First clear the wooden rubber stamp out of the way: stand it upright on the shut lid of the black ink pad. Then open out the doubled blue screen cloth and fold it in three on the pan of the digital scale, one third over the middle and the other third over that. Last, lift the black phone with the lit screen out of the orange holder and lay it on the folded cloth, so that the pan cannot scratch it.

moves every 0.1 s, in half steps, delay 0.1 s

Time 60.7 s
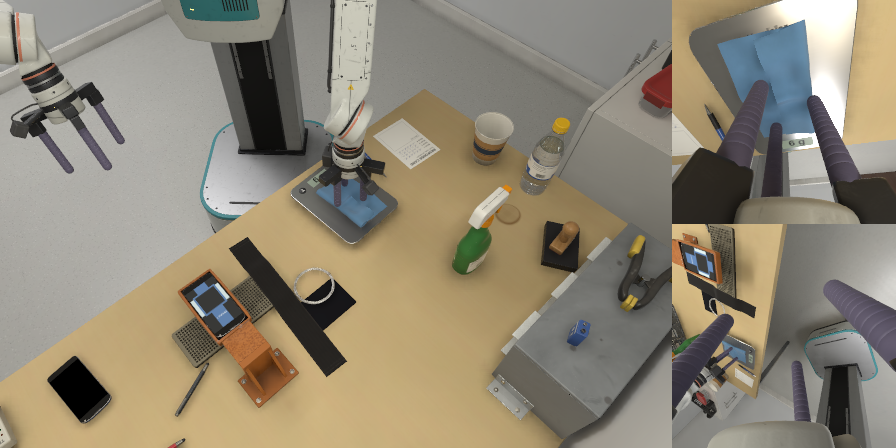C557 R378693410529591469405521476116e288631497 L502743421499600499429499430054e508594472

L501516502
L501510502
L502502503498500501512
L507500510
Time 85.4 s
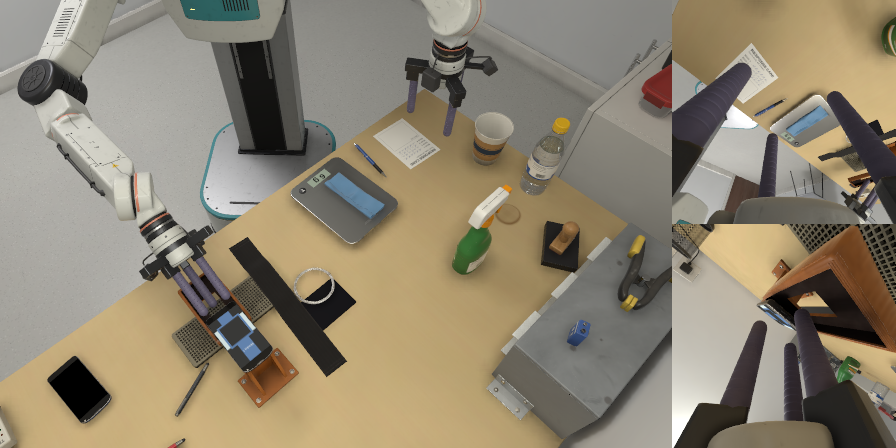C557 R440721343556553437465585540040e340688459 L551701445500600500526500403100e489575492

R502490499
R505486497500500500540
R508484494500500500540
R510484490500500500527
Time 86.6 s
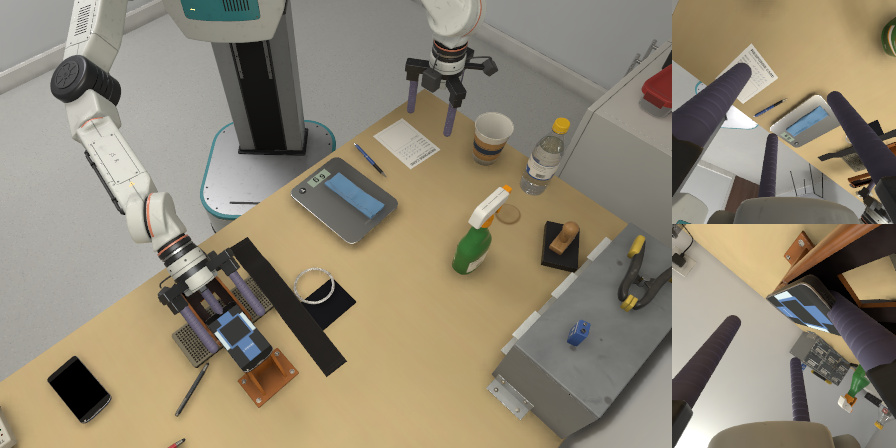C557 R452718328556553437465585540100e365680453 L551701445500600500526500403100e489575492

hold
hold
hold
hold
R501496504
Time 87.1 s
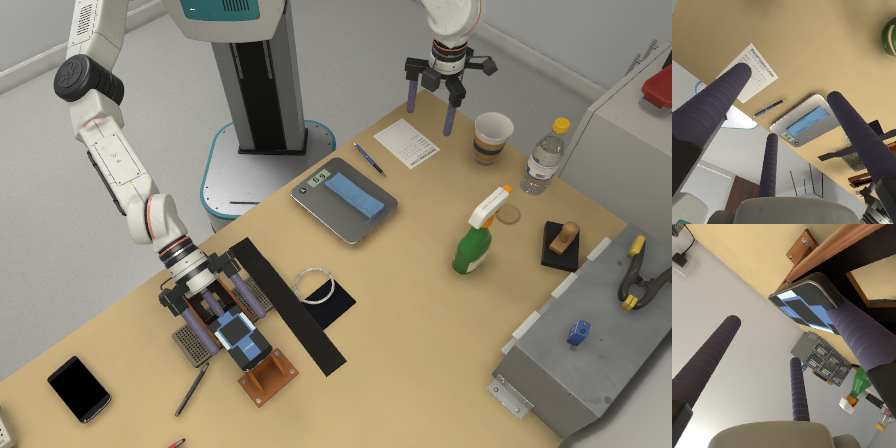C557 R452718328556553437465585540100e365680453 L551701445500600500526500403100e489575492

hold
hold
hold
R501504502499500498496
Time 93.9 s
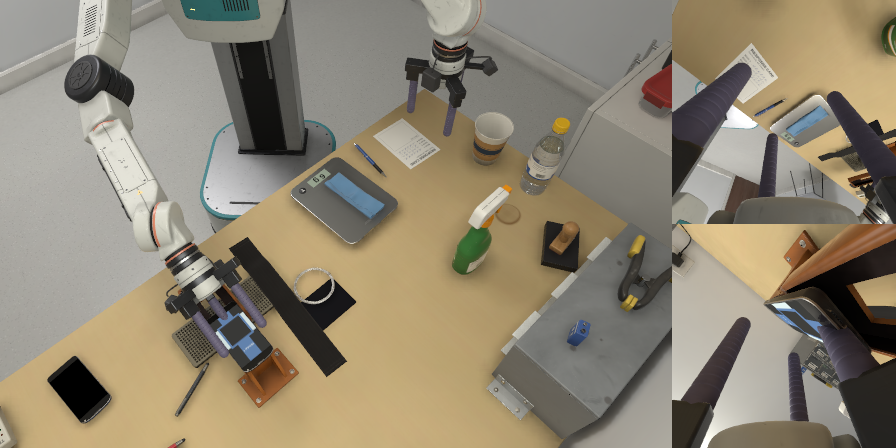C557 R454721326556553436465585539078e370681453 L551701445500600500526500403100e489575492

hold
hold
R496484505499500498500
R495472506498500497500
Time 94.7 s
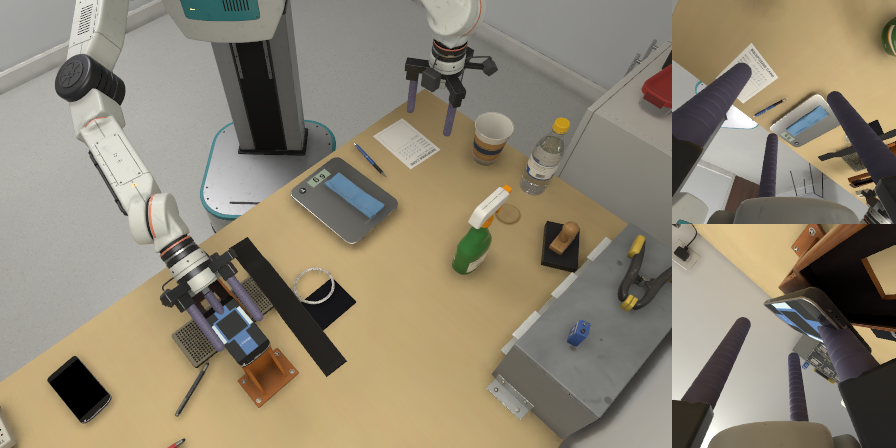C557 R453716327557550435466586537078e366680453 L551701445500600500526500403100e489575492

hold
hold
hold
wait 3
R510484520
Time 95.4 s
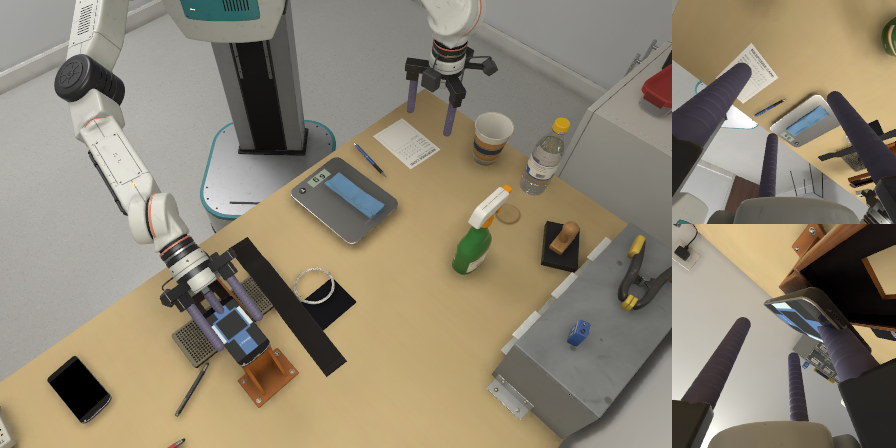C557 R454716327557550435466586537078e365680453 L551701445500600500526500403100e489575492

R522472541e477504502
R533468560499498498500e468508503
R541470574e469512505
R545482583e472510505
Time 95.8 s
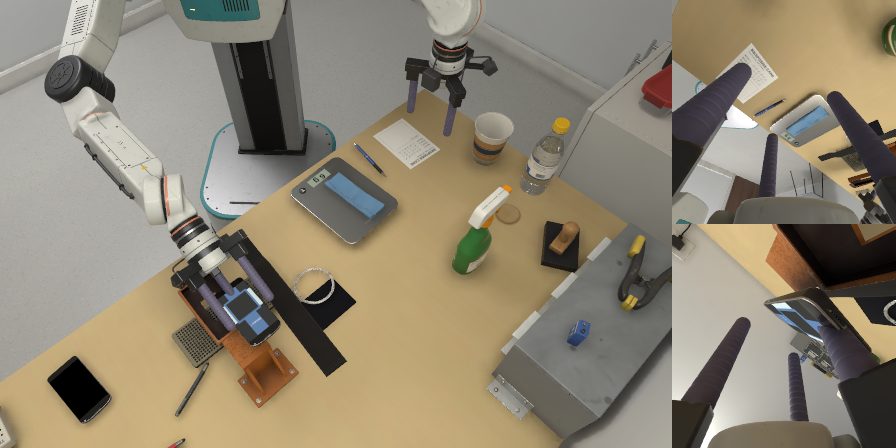C557 R461710339558549435467587537078e358682454 L551701445500600500526500403100e489575492

R550494590502496499500e480514507
R552504593502494499500e487524509
R551506592500496500500
R551506592500496500500
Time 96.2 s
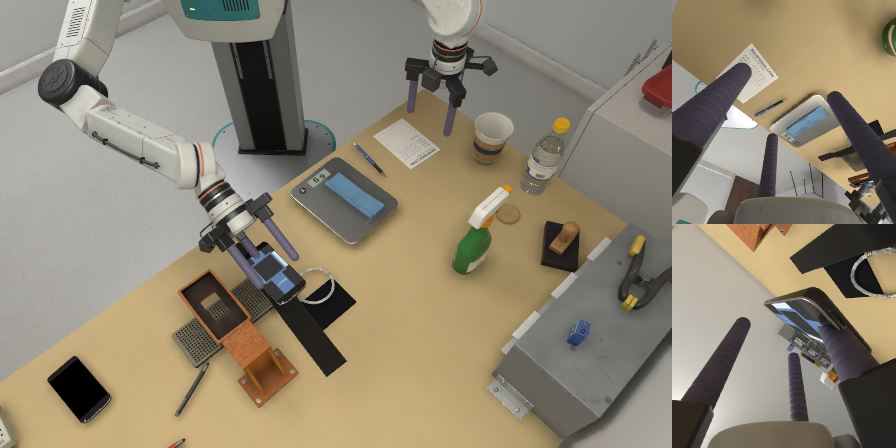C557 R472710358560549437466587536078e353686455 L551701445500600500526500403100e489575492

R550504594500496500500
R549504593500496500500e507522507
R551506592500496500500e517526507
R551508592500496500500e517522507
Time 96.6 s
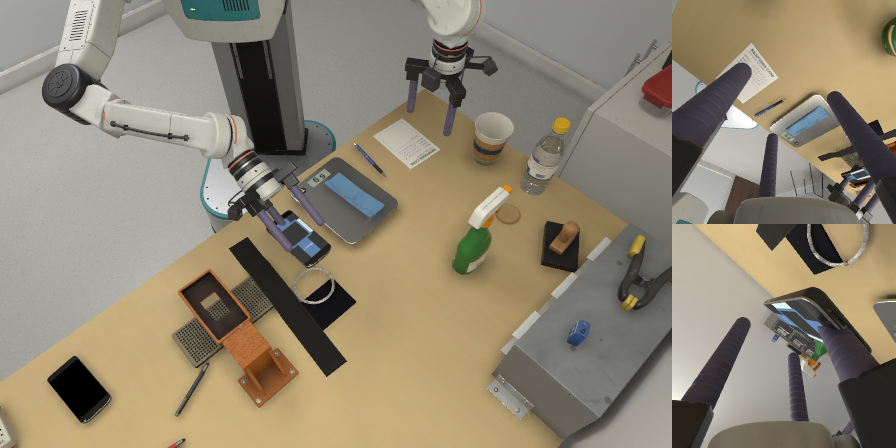C557 R482712376561549438465587535078e353689456 L551701445500600500526500403100e489575492

R550510590500496500500e519520506
R550518590500496500500e523524508
R548526588e527528510
R546532585e531532512
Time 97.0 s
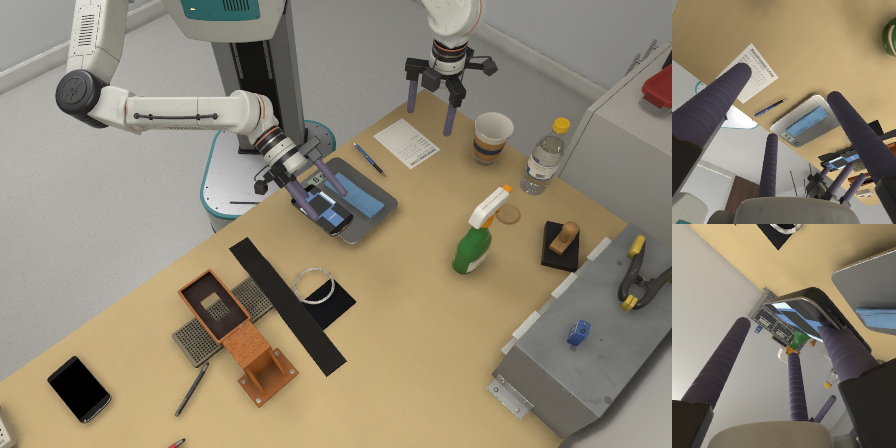C557 R495716398563549440464587534078e359695459 L551701445500600500526500403100e489575492

R545540583e533534516
R544540582e534534517
R541540579e536534519
R534534564
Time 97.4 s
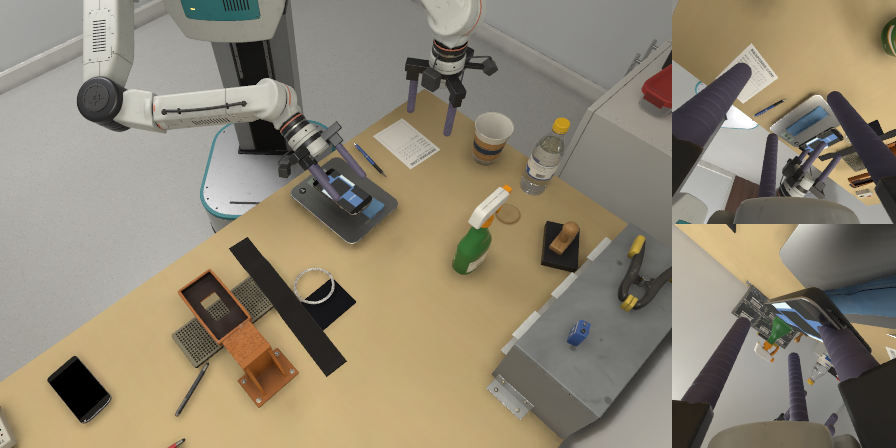C557 R505726416563550440464587534078e367703462 L551701445500600500526500403100e489575492

R523520545
R510510525
hold
hold
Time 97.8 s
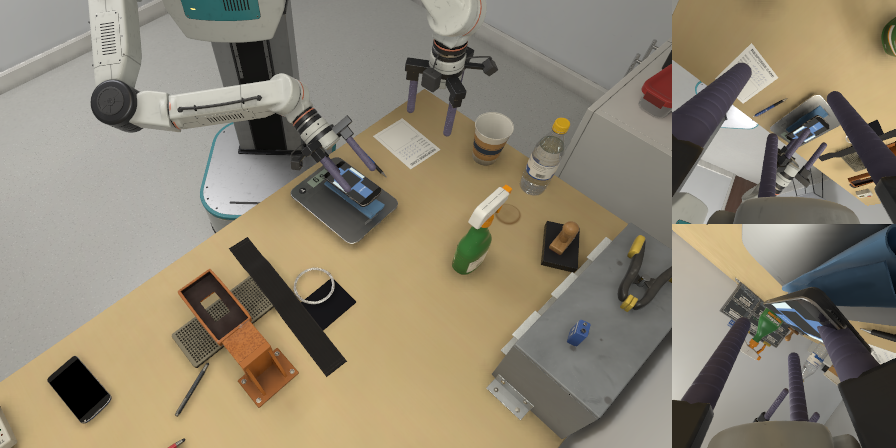C557 R508729422563549440464587534078e370705464 L551701445500600500526500403100e489575492

hold
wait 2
R498498501
R499498498
hold
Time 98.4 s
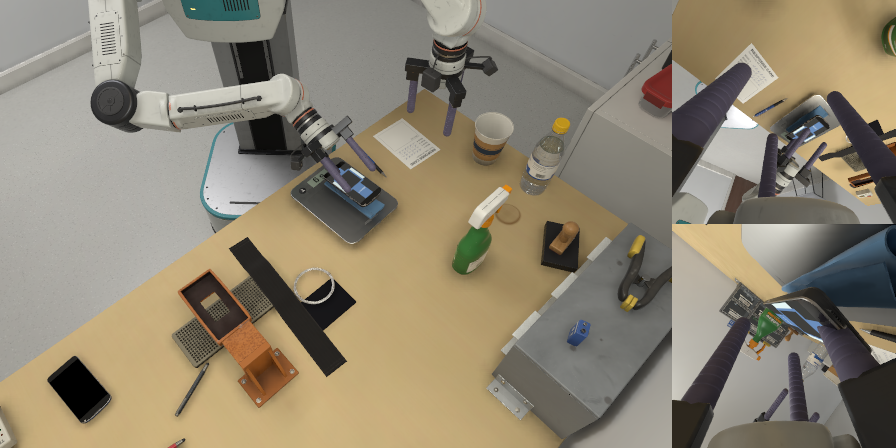C557 R508730422563550440464587534078e370705464 L551701445500600500526500403100e489575492

hold
hold
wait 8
R500512503
R501526504
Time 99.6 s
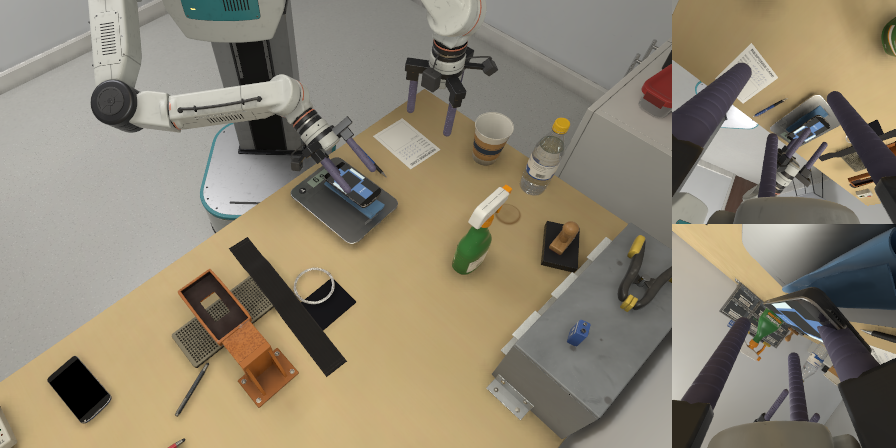C557 R508730422563550440464587534078e370705464 L551701445500600500526500403100e489575492

R501526504
R498520501e501518512
R498514501
R498510501
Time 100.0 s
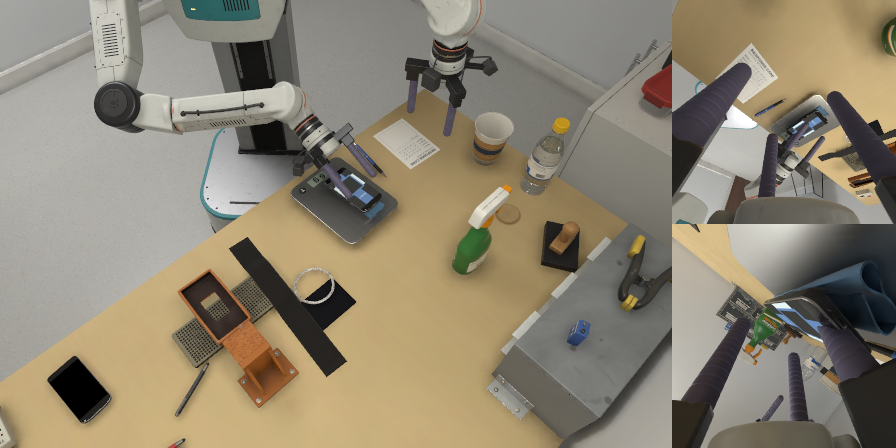C557 R509735422563550440464587534078e371708466 L551701445500600500526500403100e489575492

R498508501
R498508501
R497504502
R498502504
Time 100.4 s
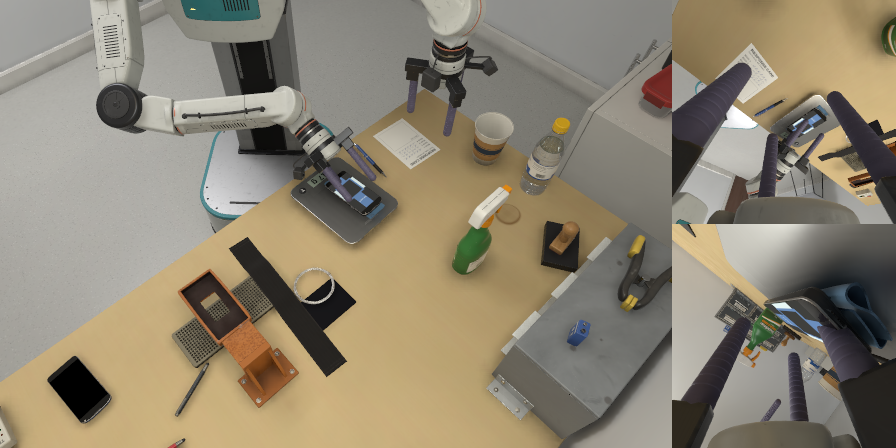C557 R509738422563549440464587534078e370710467 L551701445500600500526500403100e489575492

hold
hold
hold
R498496501
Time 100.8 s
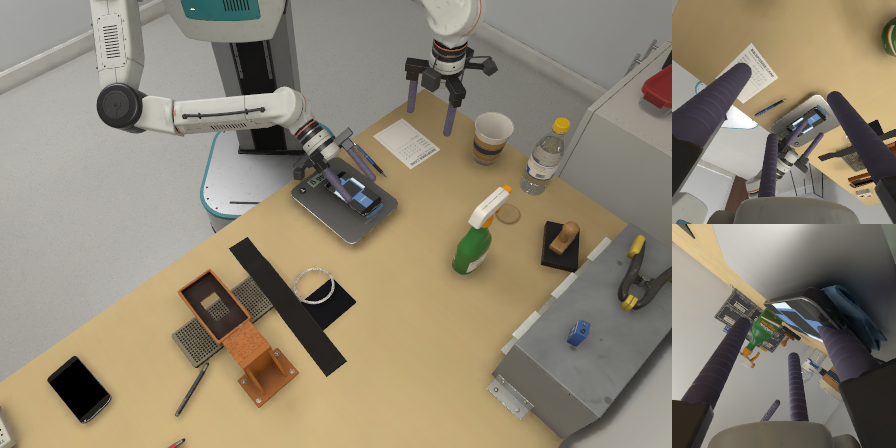C557 R509739422563550440464587534078e371710467 L551701445500600500526500403100e489576492

hold
hold
hold
R498496501499500498510
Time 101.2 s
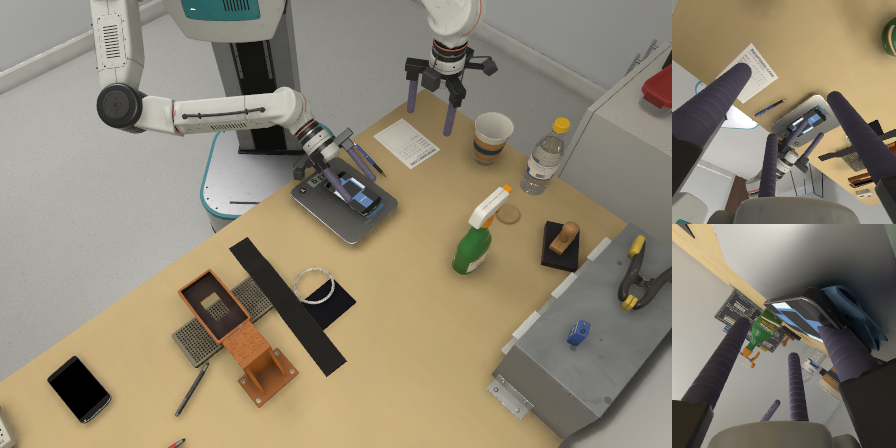C557 R509739422563550440464587534078e371710467 L551701445500600500526500403100e489575492

R498496501499500498508
hold
hold
hold
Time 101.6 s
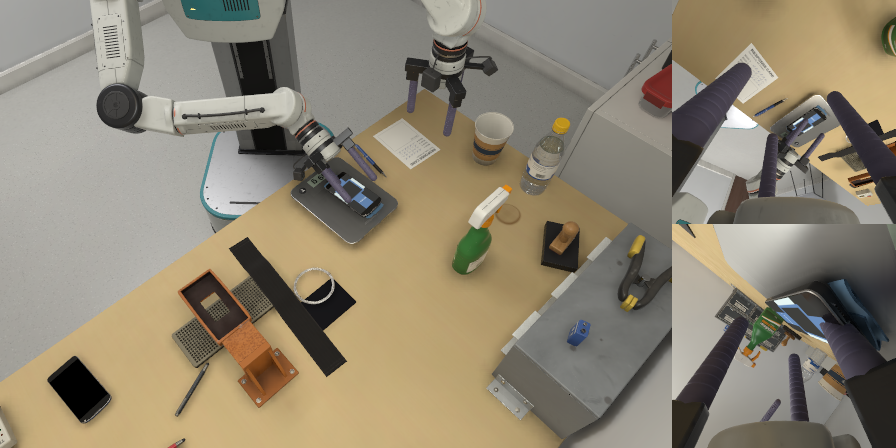C557 R509738422563549440465587534086e370710467 L551701445500600500526500403100e489575492

hold
R498492504500500500505
R496478505
R491462504501500502509
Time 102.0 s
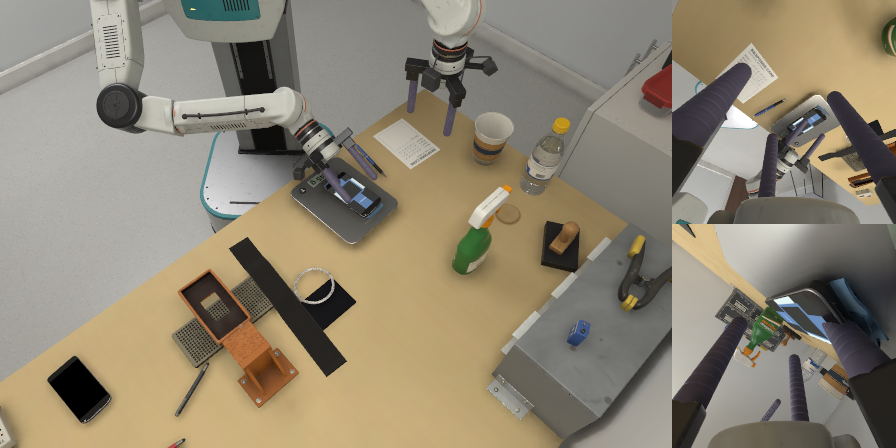C557 R509737422563549440465587534086e370709466 L551701445500600500526500403100e489575492

R478452504505500504500e486470480
R462444505507500507506e475460476
R449434507511500512500e468444469
R439430507512500513506e464434467
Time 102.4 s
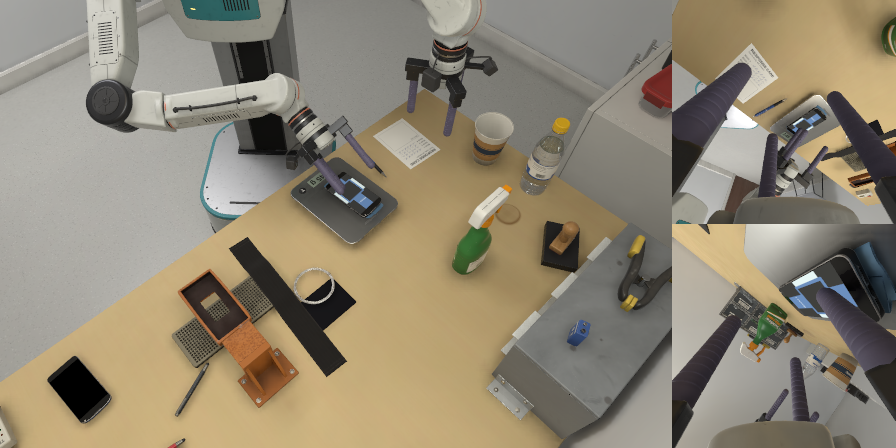C557 R502727423561554442461584537101e365700461 L551701445500600500526500403100e489575492

R437428508513500515500e463434470
R444436508512500513503e470438475
R459450507510500510500e478454484
R473468504507500507500e489470491
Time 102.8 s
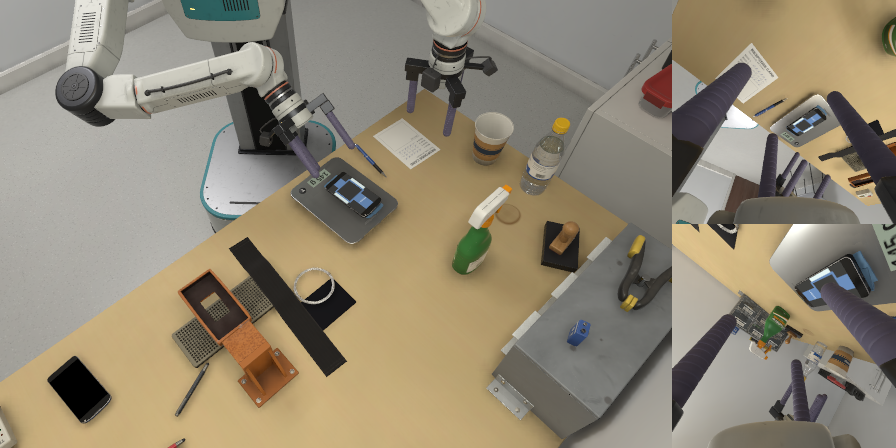C557 R490712424555564447453577544110e358687455 L551701445500600500526500403100e489575492

R487484502e495488496
Re499496498
hold
hold
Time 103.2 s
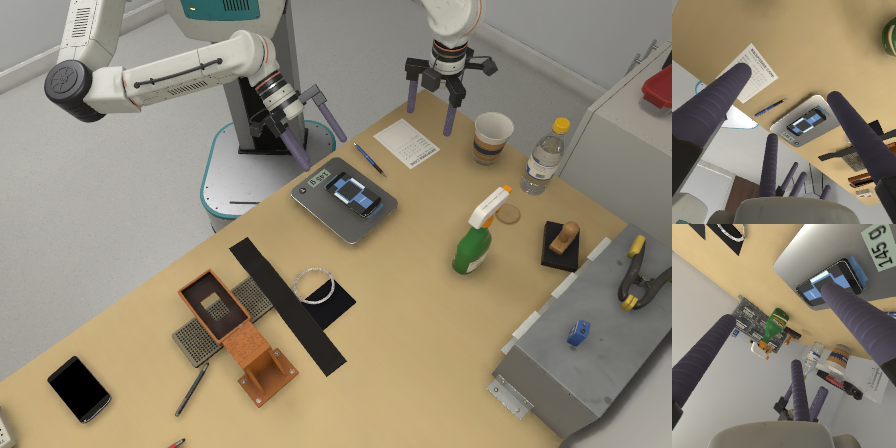C557 R488710424554567449452574546110e357685455 L551701445500600500526500403100e489575492

hold
hold
hold
hold
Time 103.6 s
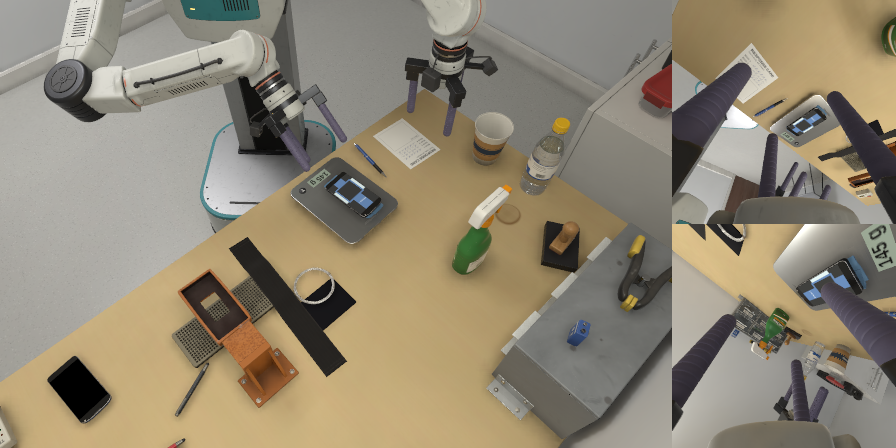C557 R488710424554567449452574546110e357685455 L551701445500600500526500403100e489575492

hold
hold
hold
hold
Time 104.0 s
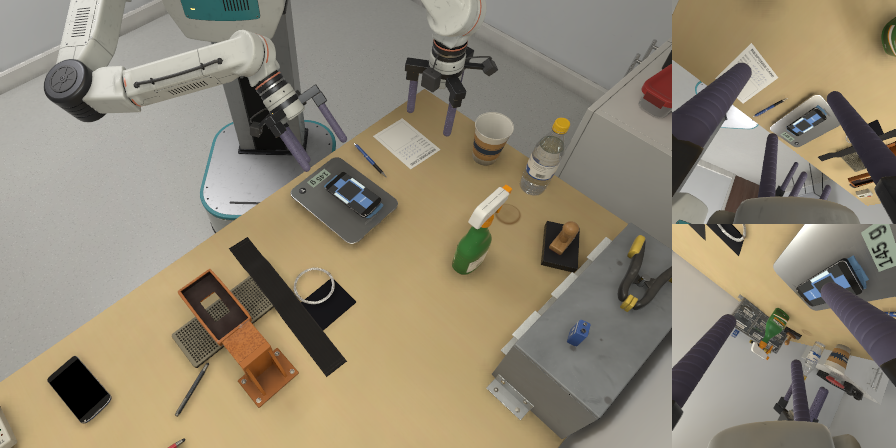C557 R488710424554567449452574546110e357685455 L551701445500600500526500403100e489575492

done
